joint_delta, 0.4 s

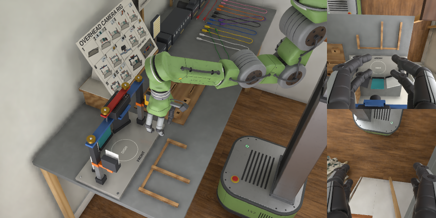R joints 89 -31 5 135 125 141 27, 84 -368 70, 0 0 -100, 98 17 0, 126, tips 18 -74 147, 18 74 147, -18 74 147, -18 -74 147. L joints 46 5 90 19 119 150 -17, 412 536 283, 0 0 -100, 0 100 0, 40, tips 18 28 147, 18 -28 147, -18 -28 147, -18 28 147. Torso joints 727. Base. Camera 103 1176 1133, 29 -61 -73, -90 -43 0

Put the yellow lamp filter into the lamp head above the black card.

done
